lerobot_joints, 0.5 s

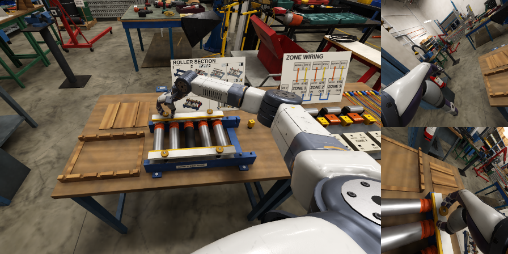R joints 69 39 -75 73 75 -50 -1, 691 -202 134, 0 0 -100, 84 54 0, 42, tips 15 20 125, 24 77 125, 6 78 126, -10 40 66, -21 39 59. L joints 114 97 -74 129 80 -71 34, 442 396 484, 42 0 -91, -91 0 -42, 96, tips 15 12 123, 21 -106 124, 4 -106 125, -13 -107 122, -28 -104 102. Torso joints 794. Base. Camera 123 -36 656, 61 -31 -72, -45 -89 0
{"right_j1.pos": 69.1, "right_j2.pos": 39.3, "right_j3.pos": -74.6, "right_j4.pos": 73.2, "right_j5.pos": 74.9, "right_j6.pos": -49.8, "right_j7.pos": -1.2, "right_grip.pos": 44, "right_thumb_x.pos": 15.1, "right_thumb_y.pos": 20.3, "right_thumb_z.pos": 124.5, "right_index_x.pos": 24.0, "right_index_y.pos": 76.6, "right_index_z.pos": 125.4, "right_middle_x.pos": 6.1, "right_middle_y.pos": 77.5, "right_middle_z.pos": 126.1, "right_ring_x.pos": -10.2, "right_ring_y.pos": 40.2, "right_ring_z.pos": 66.1, "right_little_x.pos": -21.4, "right_little_y.pos": 39.1, "right_little_z.pos": 59.4, "left_j1.pos": 114.4, "left_j2.pos": 97.3, "left_j3.pos": -74.1, "left_j4.pos": 129.3, "left_j5.pos": 79.7, "left_j6.pos": -70.6, "left_j7.pos": 34.4, "left_grip.pos": 100, "left_thumb_x.pos": 15.0, "left_thumb_y.pos": 12.0, "left_thumb_z.pos": 123.1, "left_index_x.pos": 21.1, "left_index_y.pos": -105.7, "left_index_z.pos": 124.2, "left_middle_x.pos": 4.0, "left_middle_y.pos": -106.2, "left_middle_z.pos": 125.3, "left_ring_x.pos": -12.6, "left_ring_y.pos": -106.9, "left_ring_z.pos": 121.5, "left_little_x.pos": -28.2, "left_little_y.pos": -104.4, "left_little_z.pos": 102.2, "t1.pos": 794.1, "forward.pos": 0.0, "left.pos": 0.0, "turn_left.pos": 0.0}

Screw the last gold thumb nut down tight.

{"right_j1.pos": 68.8, "right_j2.pos": 40.6, "right_j3.pos": -74.6, "right_j4.pos": 74.8, "right_j5.pos": 74.8, "right_j6.pos": -50.1, "right_j7.pos": -0.7, "right_grip.pos": 28, "right_thumb_x.pos": 15.1, "right_thumb_y.pos": 20.4, "right_thumb_z.pos": 124.0, "right_index_x.pos": 22.7, "right_index_y.pos": 66.5, "right_index_z.pos": 124.2, "right_middle_x.pos": 6.3, "right_middle_y.pos": 65.7, "right_middle_z.pos": 123.1, "right_ring_x.pos": -10.2, "right_ring_y.pos": 40.2, "right_ring_z.pos": 66.2, "right_little_x.pos": -21.0, "right_little_y.pos": 39.0, "right_little_z.pos": 58.7, "left_j1.pos": 114.7, "left_j2.pos": 97.4, "left_j3.pos": -73.8, "left_j4.pos": 129.7, "left_j5.pos": 79.9, "left_j6.pos": -71.0, "left_j7.pos": 34.5, "left_grip.pos": 100, "left_thumb_x.pos": 15.0, "left_thumb_y.pos": 12.0, "left_thumb_z.pos": 123.1, "left_index_x.pos": 21.1, "left_index_y.pos": -105.6, "left_index_z.pos": 124.2, "left_middle_x.pos": 4.0, "left_middle_y.pos": -106.2, "left_middle_z.pos": 125.3, "left_ring_x.pos": -12.6, "left_ring_y.pos": -106.9, "left_ring_z.pos": 121.5, "left_little_x.pos": -28.2, "left_little_y.pos": -104.4, "left_little_z.pos": 102.2, "t1.pos": 794.1, "forward.pos": 0.0, "left.pos": 0.0, "turn_left.pos": 0.0}
